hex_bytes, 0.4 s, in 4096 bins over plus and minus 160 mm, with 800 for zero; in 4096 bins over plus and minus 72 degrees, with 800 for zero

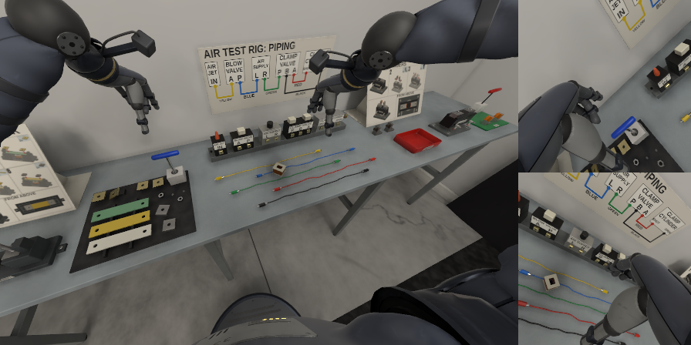R 168 262 430, 0 100 0, -18 0 98, 96, tips 15 -12 123, 21 106 124, 4 106 125, -13 107 122, -28 104 102. L -283 239 408, 0 100 0, 18 0 -98, 80, tips 15 12 123, 17 -105 124, 5 -61 110, -12 -69 117, -27 -81 109. Base. Camera 550, 0 75 66, 100 0 0

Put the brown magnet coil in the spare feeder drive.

80080080080080080000080080080080080080080080080080080080080080080080080080080080080040D80080080080080080080B8287448118586C28178C361B800800800
